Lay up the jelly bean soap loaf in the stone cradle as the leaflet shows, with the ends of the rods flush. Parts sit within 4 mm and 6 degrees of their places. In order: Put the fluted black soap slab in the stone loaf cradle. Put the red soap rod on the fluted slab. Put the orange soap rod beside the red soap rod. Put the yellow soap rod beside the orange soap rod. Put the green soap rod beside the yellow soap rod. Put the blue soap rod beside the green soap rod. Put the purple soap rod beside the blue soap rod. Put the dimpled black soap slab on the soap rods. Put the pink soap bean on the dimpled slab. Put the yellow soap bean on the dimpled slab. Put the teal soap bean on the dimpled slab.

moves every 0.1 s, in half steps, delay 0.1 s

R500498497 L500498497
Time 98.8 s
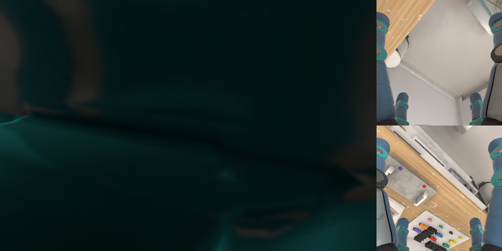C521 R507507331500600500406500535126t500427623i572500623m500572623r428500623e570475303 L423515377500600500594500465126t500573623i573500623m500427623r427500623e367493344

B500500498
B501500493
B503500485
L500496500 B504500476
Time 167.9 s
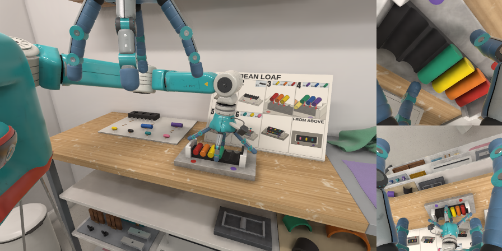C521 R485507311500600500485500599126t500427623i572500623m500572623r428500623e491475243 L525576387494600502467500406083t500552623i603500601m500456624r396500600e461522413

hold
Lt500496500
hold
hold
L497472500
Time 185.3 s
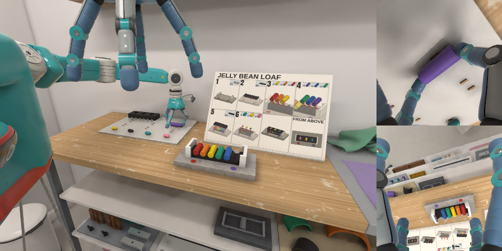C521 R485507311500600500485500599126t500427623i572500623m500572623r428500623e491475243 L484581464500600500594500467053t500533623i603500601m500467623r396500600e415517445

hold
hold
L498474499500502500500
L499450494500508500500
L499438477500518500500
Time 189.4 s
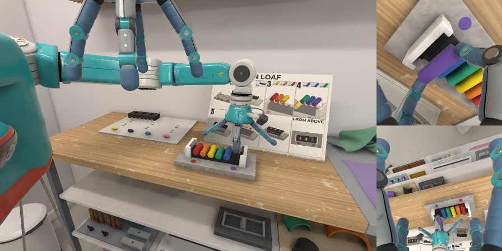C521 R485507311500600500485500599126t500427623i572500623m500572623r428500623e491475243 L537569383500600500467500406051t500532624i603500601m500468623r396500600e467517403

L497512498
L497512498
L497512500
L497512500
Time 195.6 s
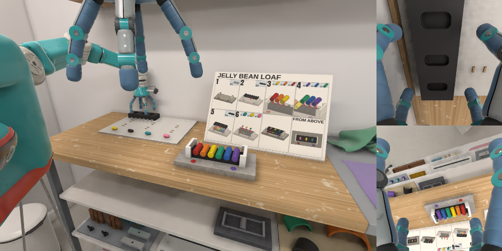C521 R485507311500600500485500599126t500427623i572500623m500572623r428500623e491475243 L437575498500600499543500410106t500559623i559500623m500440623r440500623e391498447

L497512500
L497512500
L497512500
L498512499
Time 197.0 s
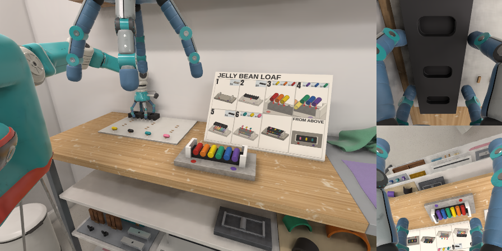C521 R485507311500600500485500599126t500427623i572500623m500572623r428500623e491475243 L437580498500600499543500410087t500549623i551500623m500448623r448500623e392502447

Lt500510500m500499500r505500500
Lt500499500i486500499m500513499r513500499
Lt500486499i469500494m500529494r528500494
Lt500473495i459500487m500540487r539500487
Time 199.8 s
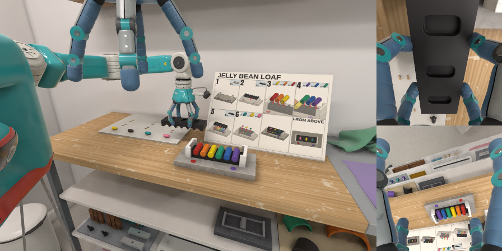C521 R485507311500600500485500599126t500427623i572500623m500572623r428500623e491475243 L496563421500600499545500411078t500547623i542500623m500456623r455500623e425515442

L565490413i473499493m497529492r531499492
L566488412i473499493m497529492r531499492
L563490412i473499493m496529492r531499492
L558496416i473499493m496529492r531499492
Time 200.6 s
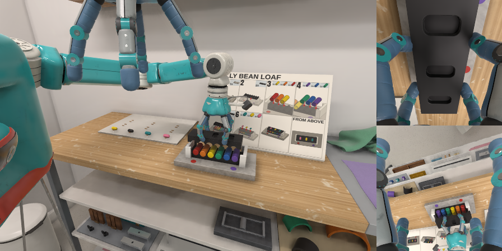C521 R485507311500600500485500599126t500427623i572500623m500572623r428500623e491475243 L521564389500600499545500411078t500547623i542500623m500456623r455500623e456520420

Li473499493m496529492r531499492
Li474499493m496529492r531499492
Li474499493m496529492r531499492
Li474499493m495529492r531499492
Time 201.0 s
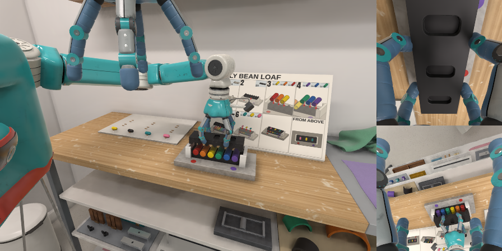C521 R485507311500600500485500599126t500427623i572500623m500572623r428500623e491475243 L522565388500600499545499411078t500547623i542500623m500456623r455500623e457520419

Li474499493m495529492r531499492
L494496501i474499493m495529492r531499492
Li474499493m495529492r531499492
Li474499493m495529492r531499492
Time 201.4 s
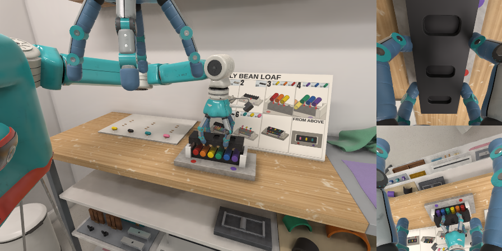C521 R485507311500600500485500599126t500427623i572500623m500572623r428500623e491475243 L521565388500600499545499411078t500547623i542500623m500456623r455500623e456520419

Li474499493m495529492r531499492
Lt499484498i474499494m495529493r531499493
Li474499494m495529493r531499493
L501496498500498497500i474499494m495529493r531499493
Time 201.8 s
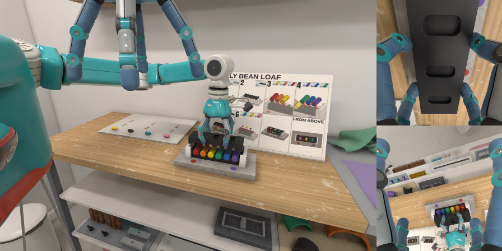C521 R485507311500600500485500599126t500427623i572500623m500572623r428500623e491475243 L521565388500600499545499411078t500547623i542500623m500456623r455500623e456520419

L502496497499498494500i474499494m495529492r531499492
L501502498497500493500i474499494m495529492r531499492
L498508499i474499494m495529492r531499492
L494506501i475499494m495529492r531499492
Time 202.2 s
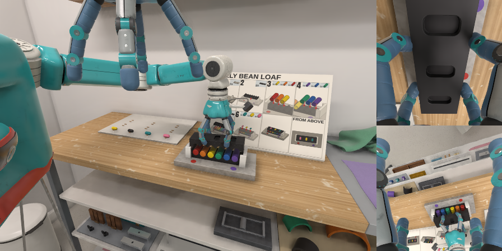C521 R485507311500600500485500599126t500427623i572500623m500572623r428500623e491475243 L522566388503600498545497411078t500547623i542500623m500456623r455500623e455521420

L492502501i475499494m495529492r531499492
L494502501502500504500i475499494m495529492r531499492
L498506499504500508500i475499494m495529492r531499492
Li475499494m494529492r531499492
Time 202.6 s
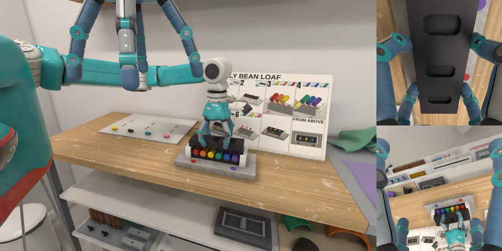C521 R485507311500600500485500599126t500427623i572500623m500572623r428500623e491475243 L522567388503600498545497411078t500547623i542500623m500457623r455500623e455522420

L497500500500500503500i475499494m494529492r531499492
Li475499494m494529492r531499492
Lt499484498i475499494m494529492r531499492
Lt499484498i475499494m494529492r531499492
L497502500t499484498i475499494m494529492r531499492
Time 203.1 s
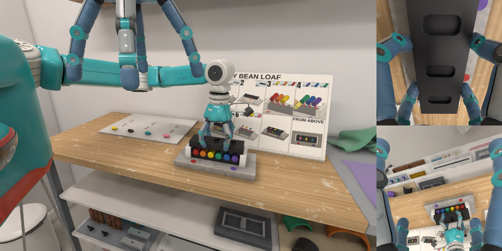C521 R485507311500600500485500599126t500427623i572500623m500572623r428500623e491475243 L522568388500600499545500411078t500547623i542500623m500457623r455500623e456522419

L500508500t499484498i475499494m494529492r531499492
L498512499t499484498i476499494m494529492r531499492
L500510497t499484498i476499494m494529492r531499492
L500504497t499484498i476499494m494529492r531499492
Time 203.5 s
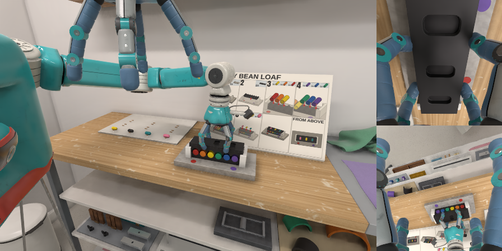C521 R485507311500600500485500599126t500427623i572500623m500572623r428500623e491475243 L522571388499600500545500411078t500547623i542500623m500457623r455500623e456523418

Lt499484498i476499494m494529492r531499492
Lt499484498i476499494m494529492r531499492
Lt499484498i476499494m494529492r530499492
Lt499485499i481499496m495526494r526499495
Lt499490500i488499499m495521497r517499499
Lt499502503i513499503m497503503r492499503
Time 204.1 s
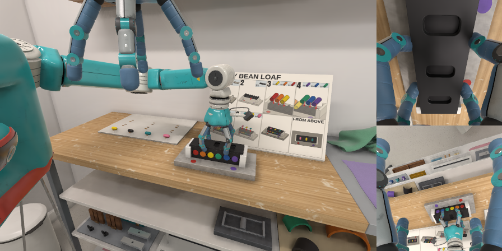C521 R485507311500600500485500599126t500427623i572500623m500572623r428500623e491475243 L522572388500600499545500411078t500547623i542500623m500456623r455500623e457523418

Lt500517502i539500496m499483503r469500498
L498498499t500523500i544500491m500477501r455500488
Lt500520498i537500487m500474498r464500488
Li523500487r479500489
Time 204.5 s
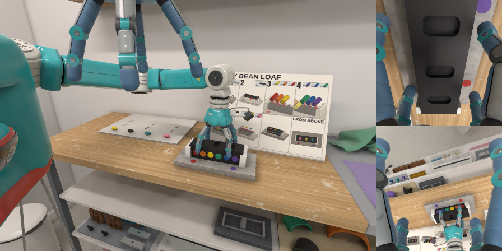C521 R485507311500600500485500599126t500427623i572500623m500572623r428500623e491475243 L522572388500600499545500411112t500565625i578500620m500440626r422500621e457523418

Lt500505498i513500491r489500492
Li508500494r492500494
L497494500t500497499m500503499r494500495
L497474500t500488500m500512500
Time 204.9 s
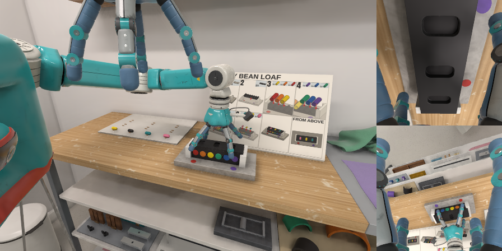C521 R485507311500600500485500599126t500427623i572500623m500572623r428500623e491475243 L522571388500600499545500411126t500573623i595500609m500428624r406500610e457523418

L492454504500502500500t500488500
L475450521500512500500t500489500m500510500
L456460545500524500500t500493499m500510499
L436482562500526500500t500495500m500510499
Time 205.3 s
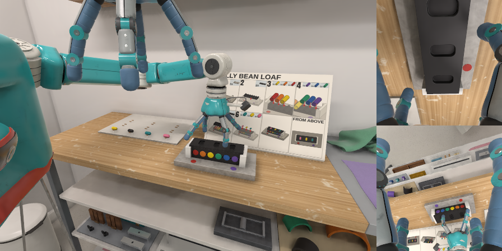C521 R485507311500600500485500599126t500427623i572500623m500572623r428500623e491475243 L519563391500600500539500408105t500559623i595500609m500441624r404500609e455520421

L425502570500524500500t500495500m500510500
L424512571500526500500t500494500m500512500
L426514572500526500500t500493500m500512497
L426516572500526500500t500492500m500512495
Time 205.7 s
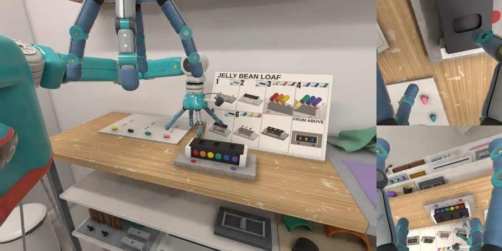C521 R485507311500600500485500599126t500427623i572500623m500572623r428500623e491475243 L503564406500600500520500402086t500552623i595500609m500453623r404500608e439518435

L424516571500526500500t500492500m500512490
L426520572500524500500t500493498m500512490
L430522570499522502500t500493497m500511493
L433530565500520503500t500491493m500511496
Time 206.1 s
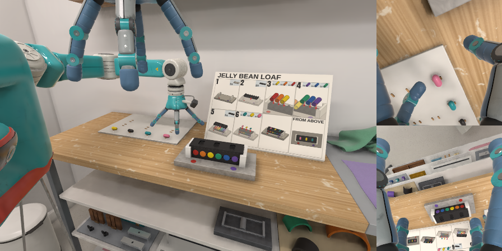C521 R485507311500600500485500599126t500427623i572500623m500572623r428500623e491475243 L487569422500600500501500400061t500543622i595500609m500469613r404500608e420514444

L438536559500520500500t500489491m500509499
L458538541500514500500t500488491
L479534522500506500500t500491494
L491520509t500493497
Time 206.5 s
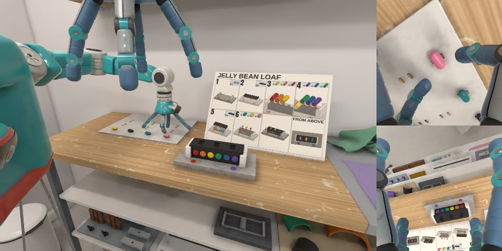C521 R485507311500600500485500599126t500427623i572500623m500572623r428500623e491475243 L476578433500600500489500401038t500530613i595500609m500478611r404500608e407509447

Lt500495499
Lt500495500
L498496499t500501500m500503499
Lt500499498i499500501m500508496r502500502
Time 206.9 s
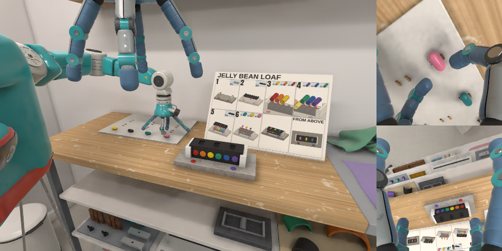C521 R485507311500600500485500599126t500427623i572500623m500572623r428500623e491475243 L475579433500600500489500401031t500523611i595500609m500479611r404500608e406510447

Lt500499499i501500499m500502499r499500500
L500496500t500495499i499500500m500504498r502500502
L501496498t500497501i501500499m500496502r499500499
Li502500498m500496502
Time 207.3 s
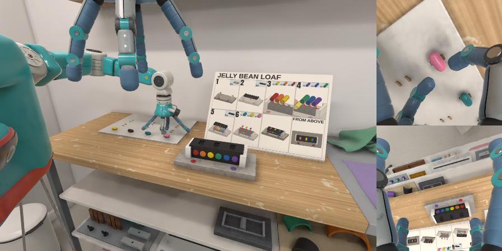C521 R485507311500600500485500599126t500427623i572500623m500572623r428500623e491475243 L475579433500600500489500401024t500521610i594500611m500484609r405500610e406510447

Lt500500501
Lr497500497
Li503500497
L499500502
L498506503
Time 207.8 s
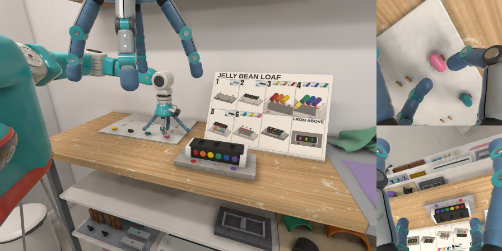C521 R485507311500600500485500599126t500427623i572500623m500572623r428500623e491475243 L476580433500600500489500401027t500520611i594500610m500480611r406500610e406510447

L496512502i503500497
L497512500
L497512500
L499512502
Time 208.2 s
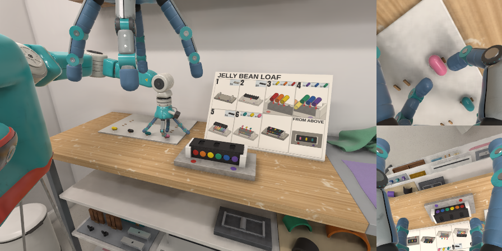C521 R485507311500600500485500599126t500427623i572500623m500572623r428500623e491475243 L475582434500600500489500401028t500520611i594500610m500480611r406500610e406512447

L499510502
hold
hold
L498496499
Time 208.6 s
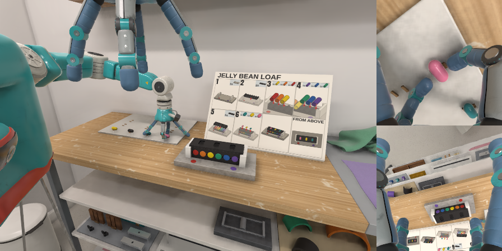C521 R485507311500600500485500599126t500427623i572500623m500572623r428500623e491475243 L475585434500600500489500401028t500520611i594500610m500480611r406500610e406513447

hold
Lt500495500i502500498m500505500r498500498
hold
Lm500505500
Lt500496500m500505500
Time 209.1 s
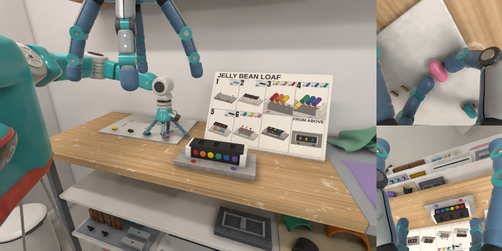C521 R485507311500600500485500599126t500427623i572500623m500572623r428500623e491475243 L475585434500600500489500401020t500516611i594500611m500483611r406500611e406513447

Lt500496500m500505500
Lt500496500m500505500
Lt500496500m500505500
Lt500496500m500500499
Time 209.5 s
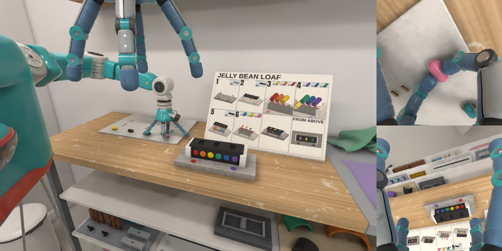C521 R485507311500600500485500599126t500427623i572500623m500572623r428500623e491475243 L475585434500600500489500401012t500512611i594500611m500487612r406500611e406513447

Lt500499499m500503498
Lt500498497i501500499m500507495r499500499
Li498500502r502500502
Lt500497498i496500503r504500503
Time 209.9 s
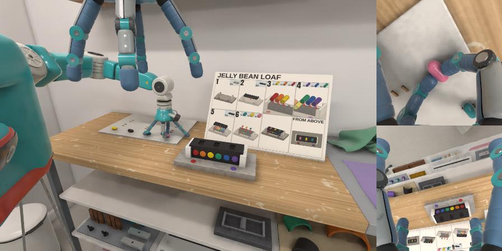C521 R485507311500600500485500599126t500427623i572500623m500572623r428500623e491475243 L475585434500600500489500401010t500511611i593500611m500488612r407500611e406513447

L498496499i496500503r504500503
Li496500503r504500503
Li496500503r504500503
L498488499i496500503r504500503
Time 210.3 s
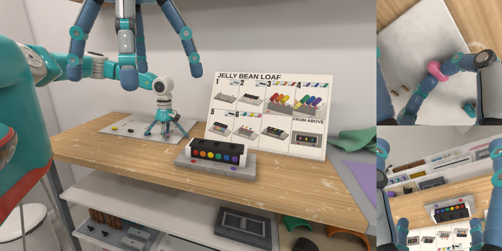C521 R485507311500600500485500599126t500427623i572500623m500572623r428500623e491475243 L475585434500600500489500401010t500511611i589500615m500488611r411500615e406513447

L500474500500498500500
L501460498500492500500i499500501r501500500
L503454495500484500500
L506452492500476500500
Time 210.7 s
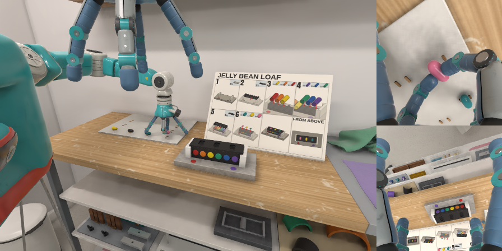C521 R485507311500600500485500599126t500427623i572500623m500572623r428500623e491475243 L475579433500600500493500400010t500512611i586500617m500488611r415500617e406511447

L508452486500468500500i501500499r503500502
L512456479500464500500m500506497r505500503
L517462476500464500500
L523468472500464500500
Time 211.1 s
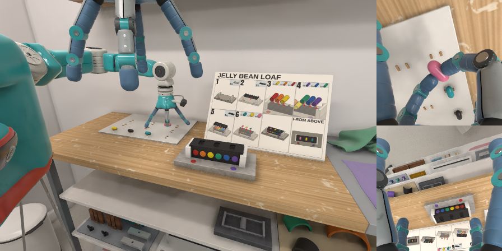C521 R485507311500600500485500599126t500427623i572500623m500572623r428500623e491475243 L478570430500600500518500402010t500512611i584500618m500488611r418500619e407508447

L528474468500464500500
L530480462500464500500
L533484457500464500500
L533486454500464500500
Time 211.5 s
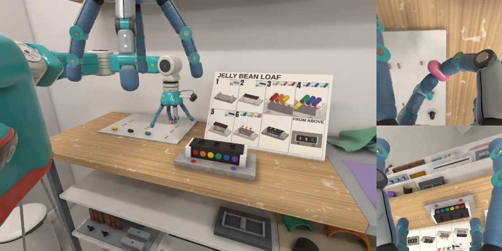C521 R485507311500600500485500599126t500427623i572500623m500572623r428500623e491475243 L484565423500600500544500410010t500512611i583500619m500489612r420500620e415510446

L531488456500464500500
L531490456500464500500
L534490456500464500500
L539488452501464498500
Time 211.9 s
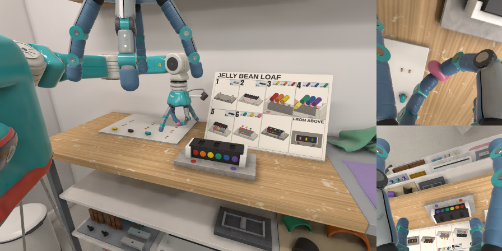C521 R485507311500600500485500599126t500427623i572500623m500572623r428500623e491475243 L491564414500600499564500423010t500512611i583500619m500489612r420500620e425514442

L545488444501464498500
L547490438500464500500
L546494439500464500500
L541498446500466500500
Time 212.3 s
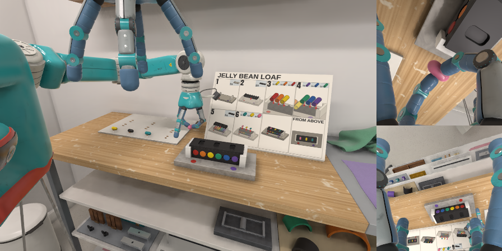C521 R485507311500600500485500599126t500427623i572500623m500572623r428500623e491475243 L503562401500600500584500446010t500512611i583500619m500489612r420500620e438518436

L534500456500466500500
L523504467501472498500
L512508479501480498500
L506506492498490499500
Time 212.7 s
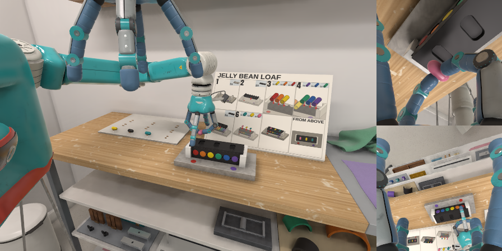C521 R485507311500600500485500599126t500427623i572500623m500572623r428500623e491475243 L509564392500600500594500467010t500512611i583500619m500489612r420500620e447520428

L502502497498496499500
L498498499
hold
hold
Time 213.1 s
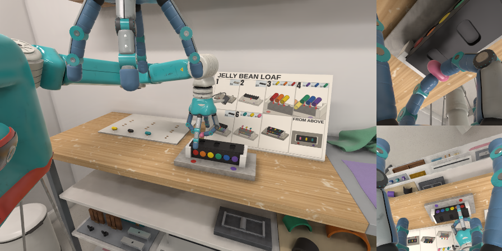C521 R485507311500600500485500599126t500427623i572500623m500572623r428500623e491475243 L510565391500600500596500470010t500512611i583500619m500489612r420500620e448521427

hold
hold
L497496500
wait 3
L497502500
L497508500500498500500
L496510499
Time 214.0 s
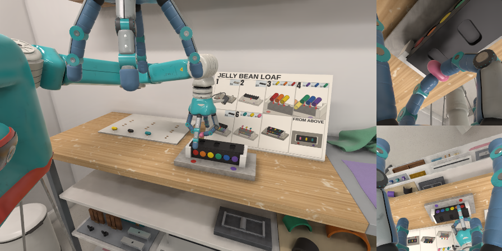C521 R485507311500600500485500599126t500427623i572500623m500572623r428500623e491475243 L510565391500600500596500470010t500512611i583500619m500489612r420500620e448521428

L497510498
L498510499
L500510500
L500510500
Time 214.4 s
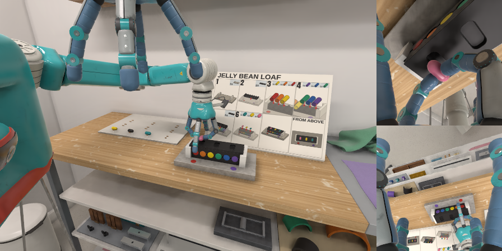C521 R485507311500600500485500599126t500427623i572500623m500572623r428500623e491475243 L510568391500600500596500471010t500512611i583500619m500489612r420500620e447522428

L497510500
hold
hold
hold
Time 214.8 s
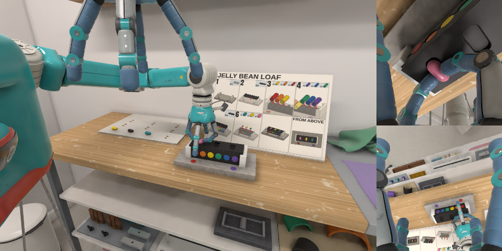C521 R485507311500600500485500599126t500427623i572500623m500572623r428500623e491475243 L510571391500600500596500471010t500512611i583500619m500489612r420500620e447524427

Lt500498498i502500499m500503498
Lt500500501i501500500m500501500
Lt500502500m500498500
Lt500503500m500497500
Lt500508500i505500497m500491500r495500497
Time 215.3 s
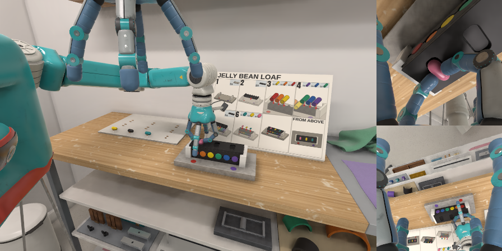C521 R485507311500600500485500599126t500427623i572500623m500572623r428500623e491475243 L510571391500600500596500471010t500512611i583500619m500489612r420500620e447524428

Lt500508500m500491500r490500493
Li510500493r489500493
Li507500495r490500493
Lm500499500r492500494
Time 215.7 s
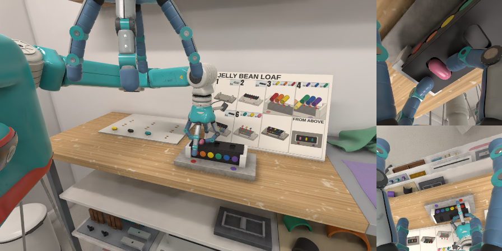C521 R485507311500600500485500599126t500427623i572500623m500572623r428500623e491475243 L510571391500600500596500471026t500520611i586500617m500480611r412500615e447523428

Li507500494
hold
L498494499i503500497
L498490499i503500497r499500499
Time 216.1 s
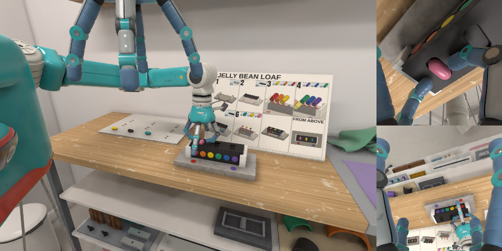C521 R485507311500600500485500599126t500427623i572500623m500572623r428500623e491475243 L510571391500600500596500471029t500521611i593500611m500479612r405500609e447523428

L498484499i503500497
L500480500i503500497
L500476500
L497480500
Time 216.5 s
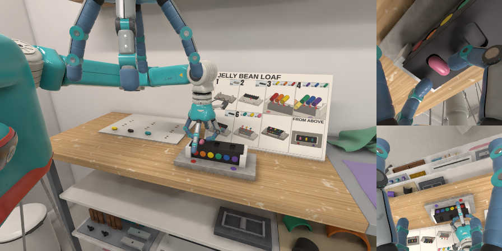C521 R485507311500600500485500599126t500427623i572500623m500572623r428500623e491475243 L510568391500600500596500471029t500521611i593500612m500479612r405500609e447522427

hold
hold
hold
L500502500500502500500
L500508500500504500500
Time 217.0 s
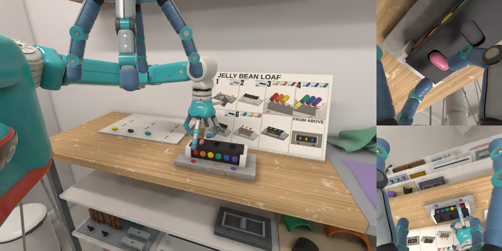C521 R485507311500600500485500599126t500427623i572500623m500572623r428500623e491475243 L510566391500600500596500471029t500521611i592500612m500479612r405500610e448521428

L498510499500504500500
L497510500500504500500
L499510502500504500500
L500508500
